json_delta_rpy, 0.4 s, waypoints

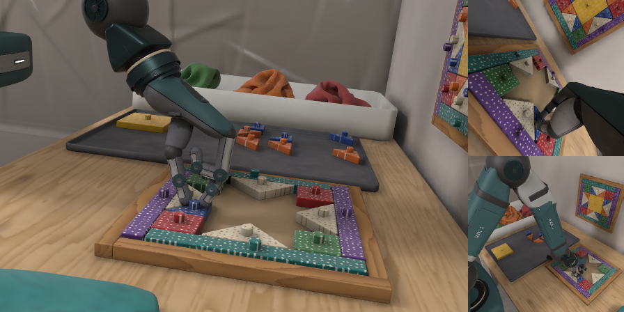R 506 -137 825, 1 -25 -97, 100 2 1, 1, tips 16 35 124, 16 58 125, 7 44 68. Base. Camera 586 -661 1033, -7 96 -28, 99 10 9

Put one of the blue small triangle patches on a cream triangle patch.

{"arm": {"position": {"x": 0.1, "y": 0.1, "z": -1.1}, "rotation": {"roll": 0.2, "pitch": 0.1, "yaw": -0.2}, "grip": 0.05, "thumb": {"thumb_x": 0.0, "thumb_y": -3.4, "thumb_z": 0.2}, "index": {"index_x": 0.0, "index_y": 3.0, "index_z": 0.0}, "middle": {"middle_x": -0.1, "middle_y": 0.0, "middle_z": 0.5}}}
